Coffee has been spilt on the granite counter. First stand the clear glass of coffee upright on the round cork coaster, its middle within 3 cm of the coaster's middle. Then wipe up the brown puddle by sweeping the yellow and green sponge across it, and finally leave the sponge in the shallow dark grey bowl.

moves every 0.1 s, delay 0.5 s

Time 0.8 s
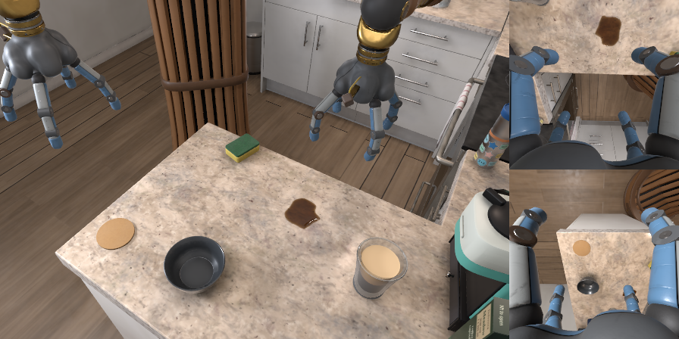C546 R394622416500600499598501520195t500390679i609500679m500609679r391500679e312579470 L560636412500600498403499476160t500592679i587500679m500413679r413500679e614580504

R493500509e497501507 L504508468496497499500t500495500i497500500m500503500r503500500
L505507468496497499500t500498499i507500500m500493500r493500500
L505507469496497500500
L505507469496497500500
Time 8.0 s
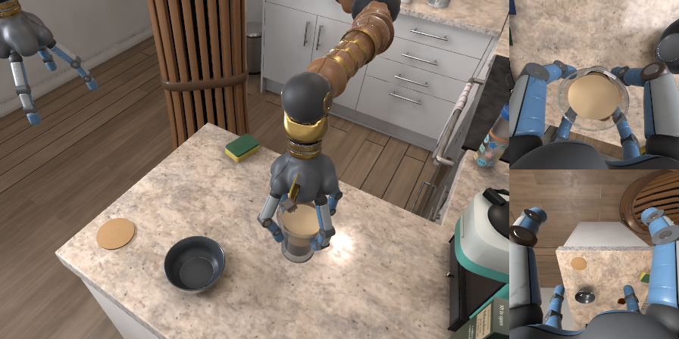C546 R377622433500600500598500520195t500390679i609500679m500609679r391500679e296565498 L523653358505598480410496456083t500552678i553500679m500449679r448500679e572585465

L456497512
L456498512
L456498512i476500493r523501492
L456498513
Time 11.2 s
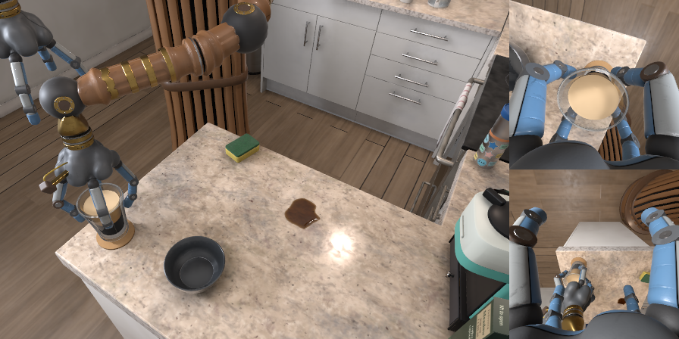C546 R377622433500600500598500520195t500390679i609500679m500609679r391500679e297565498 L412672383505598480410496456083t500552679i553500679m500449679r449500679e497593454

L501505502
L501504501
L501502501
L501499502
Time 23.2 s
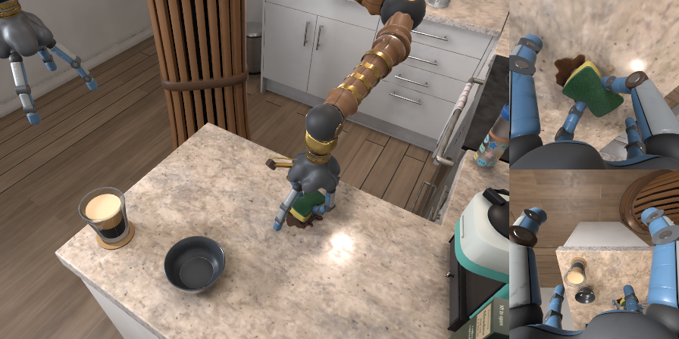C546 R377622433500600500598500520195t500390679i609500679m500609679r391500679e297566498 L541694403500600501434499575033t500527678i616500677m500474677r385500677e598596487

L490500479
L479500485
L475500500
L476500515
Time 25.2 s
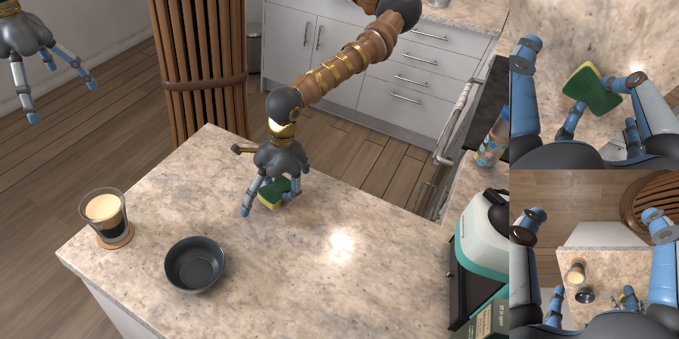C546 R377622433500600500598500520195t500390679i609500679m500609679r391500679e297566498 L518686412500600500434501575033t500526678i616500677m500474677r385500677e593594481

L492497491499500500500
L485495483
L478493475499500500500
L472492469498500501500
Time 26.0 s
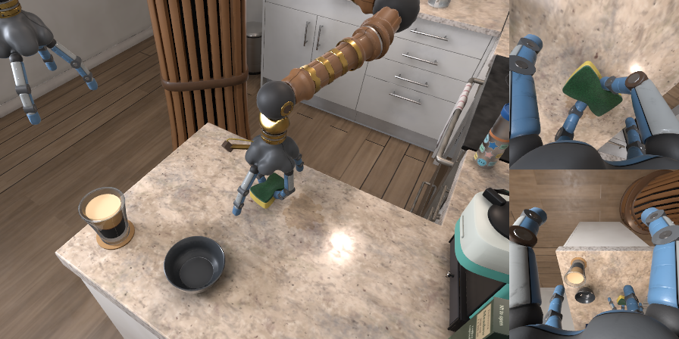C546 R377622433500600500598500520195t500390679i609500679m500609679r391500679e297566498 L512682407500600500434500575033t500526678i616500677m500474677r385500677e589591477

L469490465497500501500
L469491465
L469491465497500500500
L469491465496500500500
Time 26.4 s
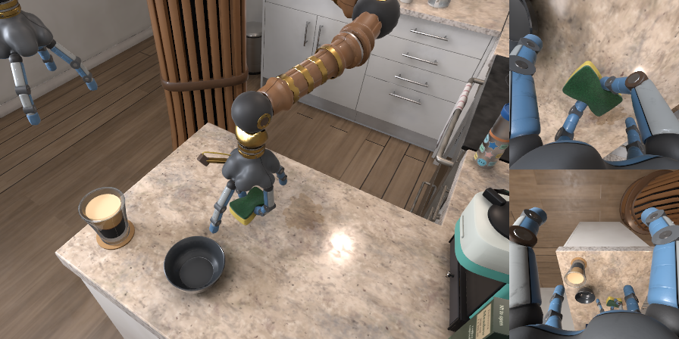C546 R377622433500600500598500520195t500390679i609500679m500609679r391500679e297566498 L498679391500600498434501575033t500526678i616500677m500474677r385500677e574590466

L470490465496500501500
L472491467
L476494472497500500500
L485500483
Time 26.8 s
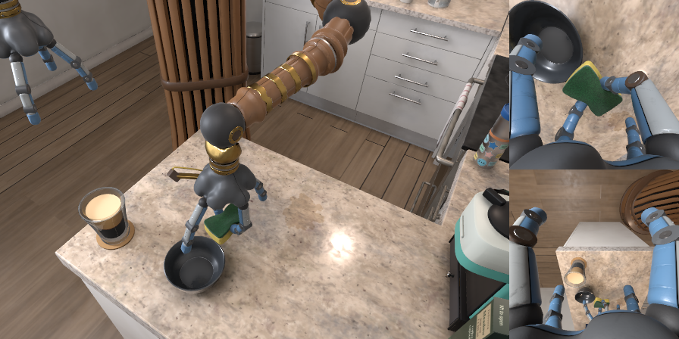C546 R377622433500600500598500520195t500390679i609500679m500609679r391500679e297565498 L484675375499600496434502575033t500526678i616500677m500474677r385500677e555589457

L495505494
L501505499
hold
hold
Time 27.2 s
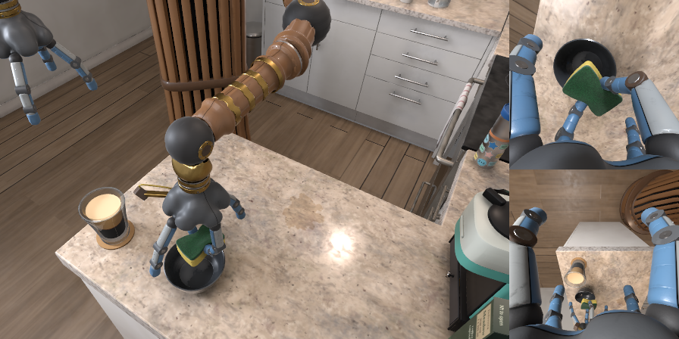C546 R377622433500600500598500520195t500390679i609500679m500609679r391500679e297565498 L471672359498600494434503575033t500526678i616500677m500474677r385500677e531588452

L500499502499500500500
L500499502
hold
hold
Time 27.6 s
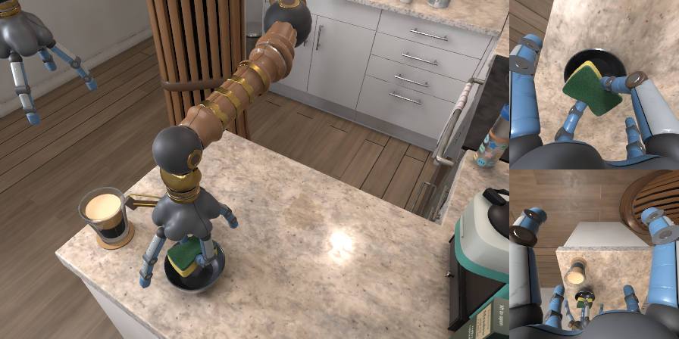C546 R377622433500600500598500520195t500390679i609500679m500609679r391500679e297565498 L468673355498600493434504575033t500526678i616500677m500474677r385500677e521589451

hold
L502498502
L502498503
hold
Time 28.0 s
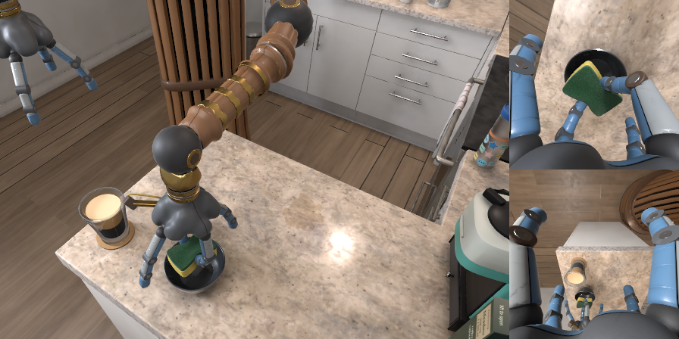C546 R377622433500600500598500520195t500390679i609500679m500609679r391500679e297565498 L468673355498600492434505575033t500526678i616500677m500474677r385500677e522589451

hold
hold
L501503502
L501509502
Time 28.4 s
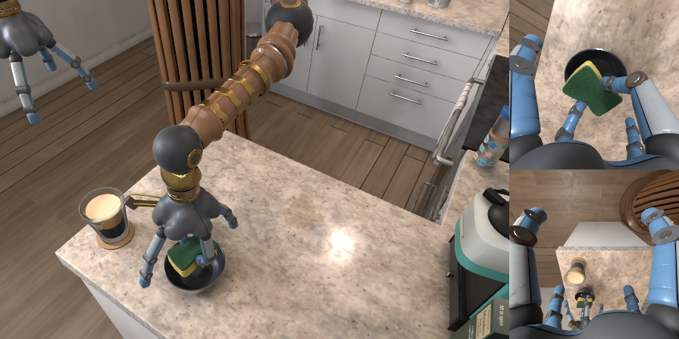C546 R377622433500600500598500520195t500390679i609500679m500609679r391500679e297565498 L468673355498600492434505575033t500526678i616500677m500474677r385500677e522589451

L501515502
L501518502
L501519502
L501518502
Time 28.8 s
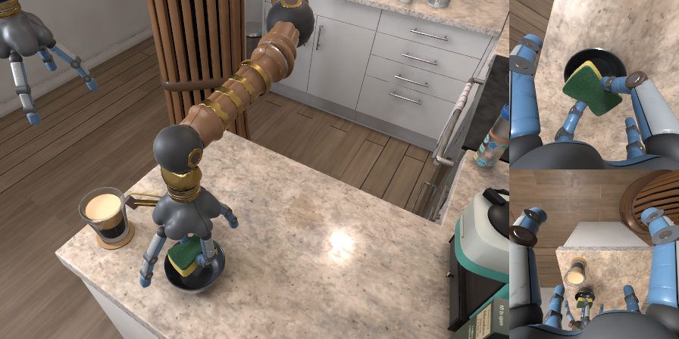C546 R377622433500600500598500520195t500390679i609500679m500609679r391500679e297565498 L468673355498600492434505575033t500526678i616500677m500474677r385500677e522589451

L501515503
L502510502
L501505502
hold
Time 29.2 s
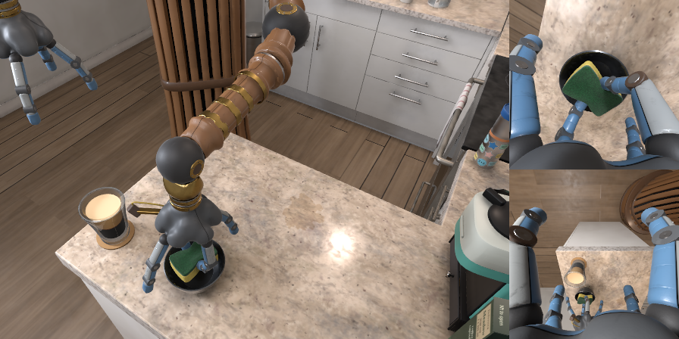C546 R377622433500600500598500520195t500390679i609500679m500609679r391500679e297565498 L468681355498600492434505575033t500526678i616500677m500474677r385500677e520592452

hold
hold
hold
hold
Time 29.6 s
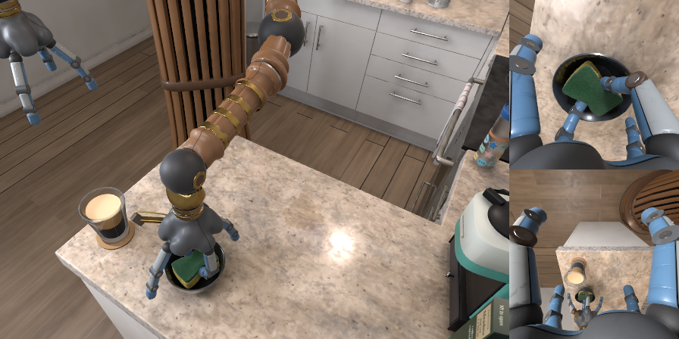C546 R377622433500600500598500520195t500390679i609500679m500609679r391500679e297565498 L469687355498600492434505575033t500526678i616500677m500474677r385500677e518596452

hold
L500498503
hold
hold
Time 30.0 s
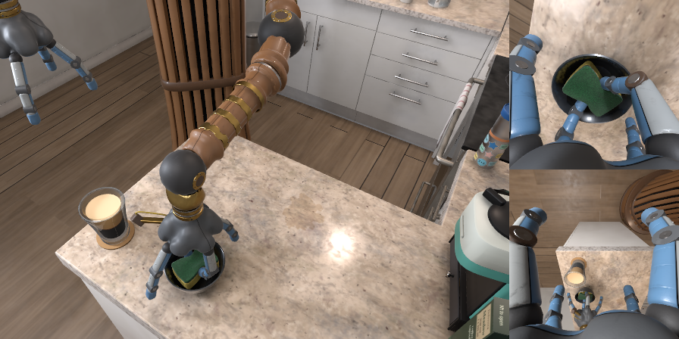C546 R377622433500600500598500520195t500390679i609500679m500609679r391500679e297565498 L468688355498600492434505575033t500526678i616500677m500474677r385500677e518596453

hold
Lt500496498i503500499m500506497r497500499
L500498503t500506500i514500492m500495500r486500493
L499497504t500517501i521500487m500483501r481500489
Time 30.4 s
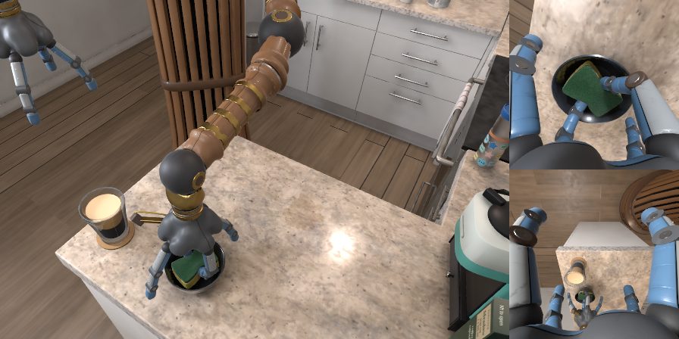C546 R377622433500600500598500520195t500390679i609500679m500609679r391500679e297565498 L468687356498600492434505575033t500526678i616500677m500474677r385500677e518596453

Lt500519501i524500484m500481501r478500487
L500496503t500516500i518500487m500484500r481500487
L500496504t500512500i512500491
L500496503t500509500i505500496m500493500r493500494
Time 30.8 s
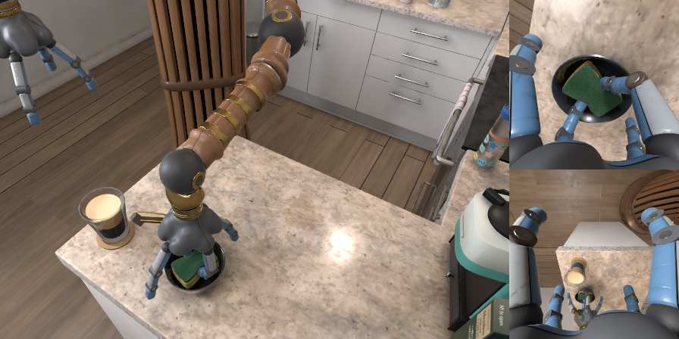C546 R377622433500600500598500520195t500390679i609500679m500609679r391500679e297565498 L468687356498600492434505575035t500527678i617500676m500473677r383500677e518596453

L501494503
L500490503t500505501m500497501
L501486502t500497500i498500502m500505500r502500501
L501479502t500491499i494500505m500512498r507500506
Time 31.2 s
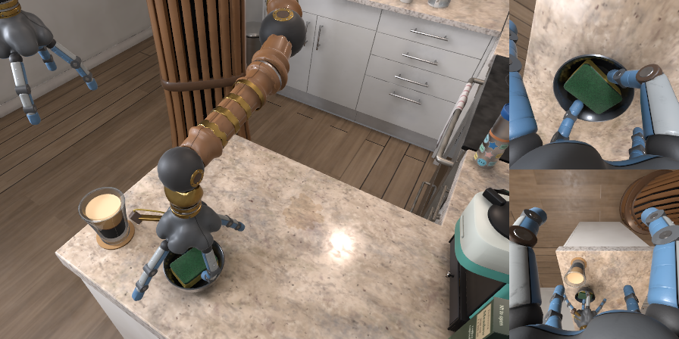C546 R377622433500600500598500520195t500390679i609500679m500609679r391500679e297565498 L467686356498600492434505575072t500546678i642500660m500454678r359500662e519595452

L501473502t500489498i492500506m500513497r508500506
L501465502t500500501i502500498m500497501r497500498
L501460502
L502462502i506500496
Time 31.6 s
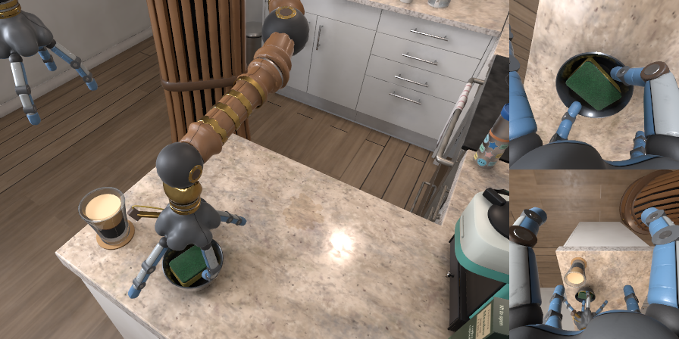C546 R377622433500600500598500520195t500390679i609500679m500609679r391500679e297565498 L467683356498600492434505575083t500552679i645500658m500450678r354500658e520594452

L501468502i503500498
L501477501
L501485502
L501492502
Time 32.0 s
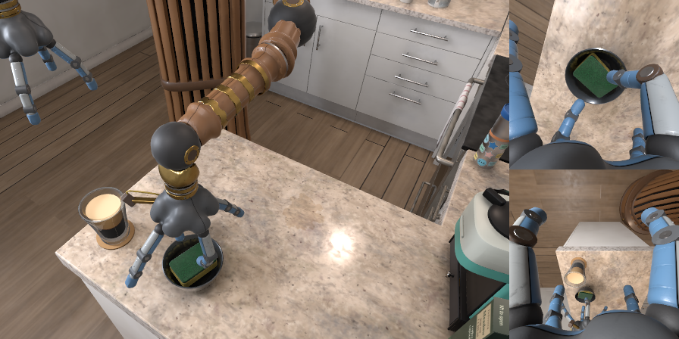C546 R377622433500600500598500520195t500390679i609500679m500609679r391500679e297565498 L467670356498600491434505575067t500545678i641500661m500458677r357500660e523588451

hold
hold
hold
hold
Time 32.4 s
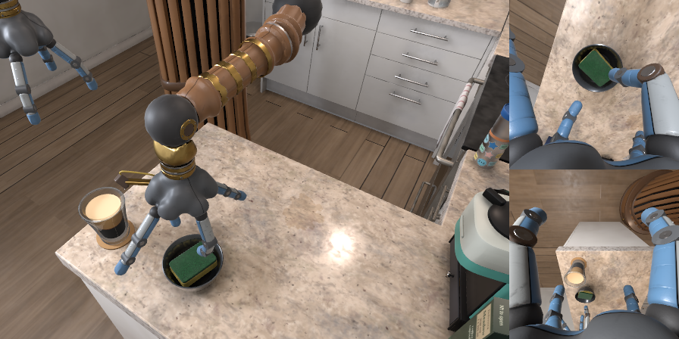C546 R377622433500600500598500520195t500390679i609500679m500609679r391500679e297565498 L467659356498600491434505575076t500548679i646500657m500452679r354500658e525581451

hold
hold
hold
hold
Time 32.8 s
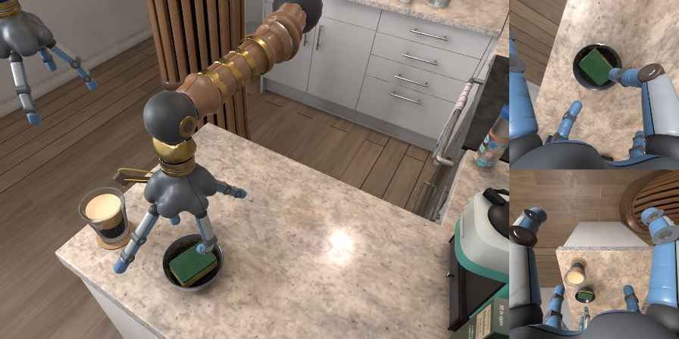C546 R377622433500600500598500520195t500390679i609500679m500609679r391500679e297565498 L467657356498600492434505575076t500548679i646500657m500452679r354500658e525580451

hold
hold
hold
hold
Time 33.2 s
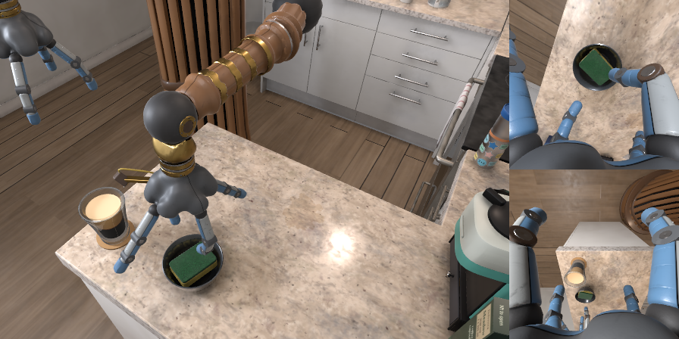C546 R377622433500600500598500520195t500390679i609500679m500609679r391500679e297565498 L467657356498600492434505575076t500548679i646500657m500452679r354500658e525580451

hold
hold
hold
hold
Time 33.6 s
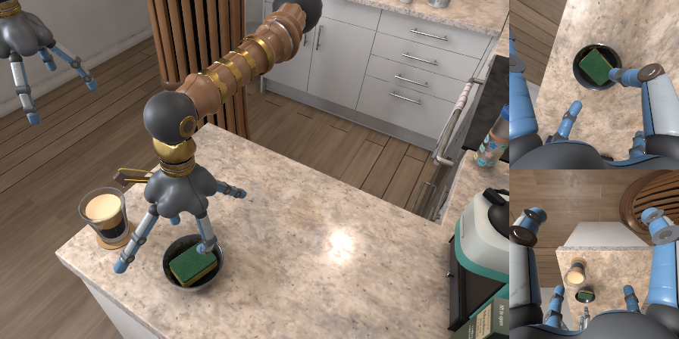C546 R377622433500600500598500520195t500390679i609500679m500609679r391500679e297565498 L467657356498600492434505575076t500548679i646500657m500452679r354500658e525580451

hold
hold
hold
hold
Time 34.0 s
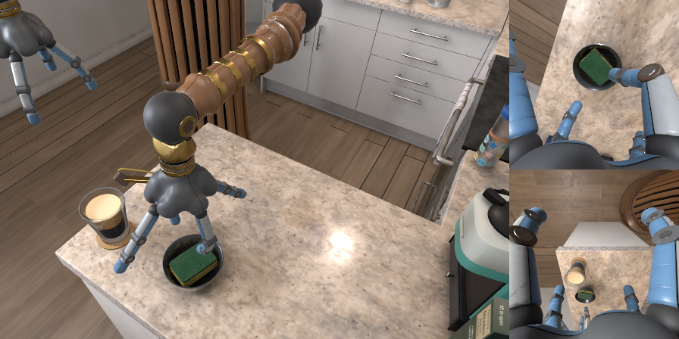C546 R377622433500600500598500520195t500390679i609500679m500609679r391500679e297565498 L467657356498600492434505575076t500548679i646500657m500452679r354500658e525580451

done
